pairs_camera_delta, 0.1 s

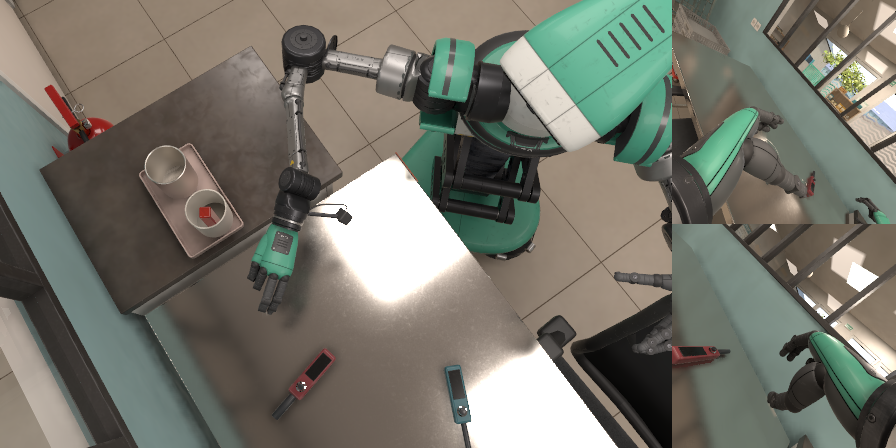R -128 135 1070, -34 74 58, -7 60 -80, 60, tips 15 9 124, 23 84 126, 6 84 125, -10 40 66, -22 39 60. L 489 144 902, -97 21 13, -18 -95 24, 96, tips 15 12 123, 21 -106 124, 4 -106 125, -13 -107 122, -28 -104 102. Camera 1194, -1 -26 -97

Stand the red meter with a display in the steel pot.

R: position x=+19 y=+27 z=+3 rotation rx=+3.7 ry=-10.9 rz=-6.4 grip=+1 thumb thumb_x=+0 thumb_y=+0 thumb_z=+0 index index_x=+0 index_y=+0 index_z=+0 middle middle_x=+0 middle_y=+0 middle_z=+0 ring ring_x=+0 ring_y=+0 ring_z=+0 little little_x=+0 little_y=+0 little_z=+0 | L: position x=+0 y=+0 z=+0
